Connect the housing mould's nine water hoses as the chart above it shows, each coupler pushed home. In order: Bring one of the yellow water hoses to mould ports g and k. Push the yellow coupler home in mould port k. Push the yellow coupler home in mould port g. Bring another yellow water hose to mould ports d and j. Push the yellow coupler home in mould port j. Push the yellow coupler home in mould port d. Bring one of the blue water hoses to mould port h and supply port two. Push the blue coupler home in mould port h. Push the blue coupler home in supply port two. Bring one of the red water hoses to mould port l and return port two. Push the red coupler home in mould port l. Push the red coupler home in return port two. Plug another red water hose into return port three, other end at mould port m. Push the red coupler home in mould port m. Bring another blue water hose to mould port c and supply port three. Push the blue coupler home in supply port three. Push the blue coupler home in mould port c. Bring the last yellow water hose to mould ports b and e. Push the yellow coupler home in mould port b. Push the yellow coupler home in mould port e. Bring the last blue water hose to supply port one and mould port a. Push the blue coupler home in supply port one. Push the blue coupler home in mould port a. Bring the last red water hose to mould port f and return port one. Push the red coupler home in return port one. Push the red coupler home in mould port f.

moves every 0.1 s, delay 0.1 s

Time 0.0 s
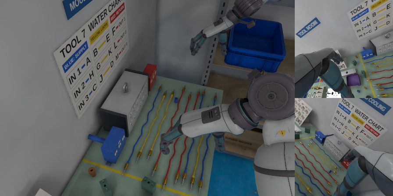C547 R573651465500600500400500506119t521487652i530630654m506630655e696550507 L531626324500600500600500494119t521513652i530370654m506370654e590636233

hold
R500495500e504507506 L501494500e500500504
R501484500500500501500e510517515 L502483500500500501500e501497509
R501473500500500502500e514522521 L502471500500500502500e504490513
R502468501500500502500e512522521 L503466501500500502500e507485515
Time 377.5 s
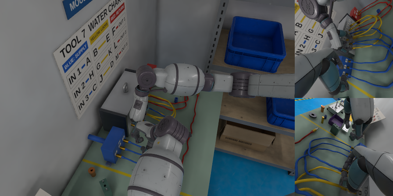C547 R492716411504597523457522413001t525541634i527569635m509556579e609670428 L492702368464591481547500412012t524465634i526419635m508446593e491657244

R499502501
hold
hold
hold
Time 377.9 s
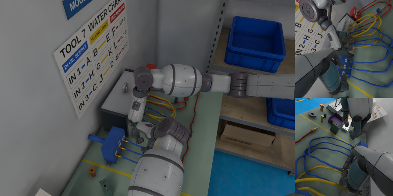C547 R491717411506597524456524413001t525541634i527569635m509556579e606670427 L492702368464591481547500412012t524465634i526419635m508446593e492657244

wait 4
R498500499 L499500500
R496500498501499500500
R495500499
R495499501 L500500500
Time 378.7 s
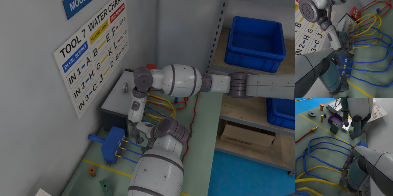C547 R491718411506597524457524413001t525541634i527569635m509556579e605670427 L492702368464591481547500412012t524465634i526419635m508446593e492657244

R495499502
R495499502
R495500502
R496499501
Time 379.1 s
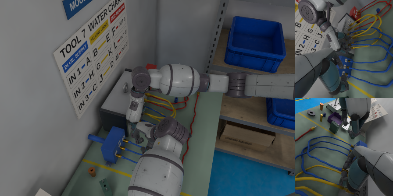C547 R489717412506597525457525413001t525541634i527569635m509556579e603669426 L492702368464591481547500412012t524465634i526419635m508446593e492657244

R497499501
hold
hold
hold
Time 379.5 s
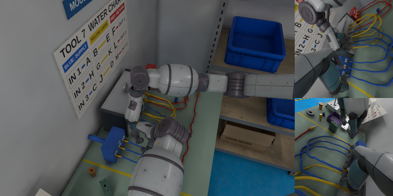C547 R488717412506597525457525413001t525541634i527569635m509556579e602668426 L492702368464591481547500412012t524465634i526419635m508446593e492657244

hold
hold
R501501499
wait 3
R498497502497499505500
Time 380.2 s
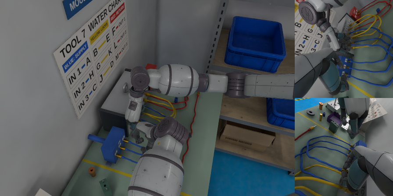C547 R488717412506597525457525413001t525541634i527569635m509556579e602669426 L492702368464591481547500412012t524465634i526419635m508446593e492657244

R497494503494497510500
R497492505492496513500
R496492505493496513500
R496494504495497509500
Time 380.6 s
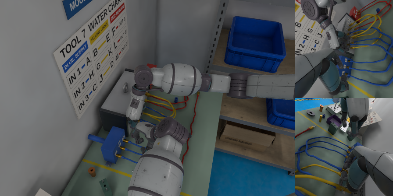C547 R487716412495598518458514410001t525541634i527570636m509556579e607671427 L492702368464591481547500412012t524465634i526419635m508446593e492658244

R498498502498499504500
hold
hold
hold
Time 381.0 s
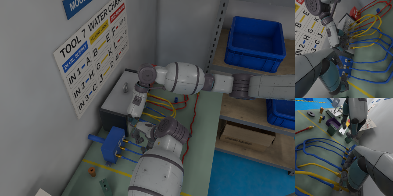C547 R486715413487598514460507409001t525540634i527570636m509556579e609672427 L492702368464591481547500412012t524465634i526419635m508446593e492657244

R499499501t500507498i502492495
R500499500500499501500t501500500i500499500
R502499500t500499500i500501500
R504500499501498502500
